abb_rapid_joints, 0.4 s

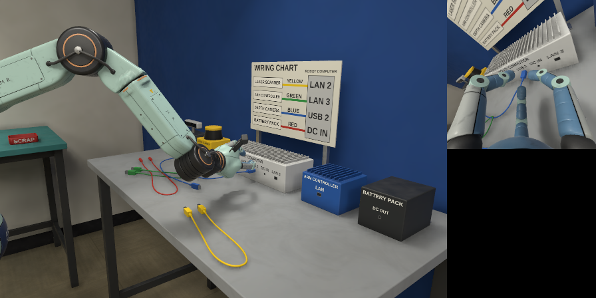R joints 30 55 83 -64 -61 -166, 700 -207 102, 91 37 -21, -5 -40 -91, 27, tips 0 -22 146, 18 11 147, -18 11 146. Torso joints 280. Base. Camera 87 -973 381, 56 80 -24, 82 -57 0
MoveAbsJ [30.5,54.7,82.8,-63.7,-61.3,-166.0], vmax, fine, tool0;
g_MoveTo 26.9;
Set_thumb [0.0,-21.7,146.2];
Set_index [18.4,10.8,146.7];
Set_middle [-18.3,10.8,146.2];
Set_torso [280.0];
Set_base [0.0,0.0,0.0];

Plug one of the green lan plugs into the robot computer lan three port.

MoveAbsJ [27.5,45.6,94.2,-56.8,-50.9,-159.2], vmax, fine, tool0;
g_MoveTo 26.8;
Set_thumb [0.0,-22.5,146.4];
Set_index [18.3,10.7,146.7];
Set_middle [-18.6,11.2,146.5];
Set_base [0.1,0.0,0.0];
